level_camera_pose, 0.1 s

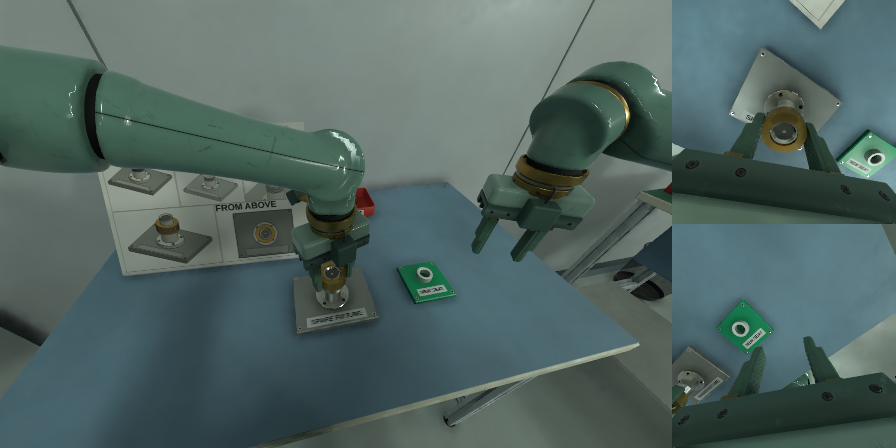R 271 270 263, 0 100 0, 95 0 -30, 50. L -6 328 250, 0 100 0, 86 0 51, 49. Base. Camera 402, 0 64 77, 100 0 0
R568568316500600500595500470050 L498582313500600500586500551049 B500500500

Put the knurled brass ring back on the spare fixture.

L498583313500600500586500551039
